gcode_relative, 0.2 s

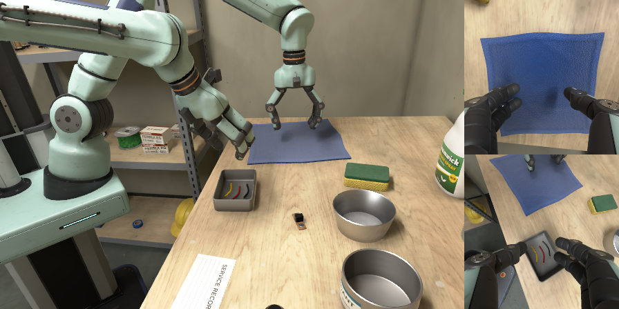R 356 479 1007, -6 44 -90, 94 32 9, 52, tips 0 -39 176, 15 35 178, -15 35 178. L 262 762 951, 0 0 -100, -56 -83 -1, 81, tips 0 53 177, 15 -50 178, -15 -50 178. Camera 907 180 1318, -77 43 -47, 53 84 -10

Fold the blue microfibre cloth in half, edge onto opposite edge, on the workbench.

T1 G91 G1 X-4.5 Y7.2 Z-4.5 A0.5 B0.2 C-1.9 S55.2
T1 M100 (thumb) 0.0 -1.9 -0.3
T1 M100 (index) 0.0 3.4 -0.3
T1 M100 (middle) 0.0 3.2 -0.3
T2 G91 G1 X0.0 Y0.1 Z-6.0 A-0.1 B0.0 C-0.9 S83.5
T2 M100 (thumb) 0.0 2.7 -0.1
T2 M100 (index) 0.0 -1.9 -0.3
T2 M100 (middle) 0.0 -1.9 -0.3
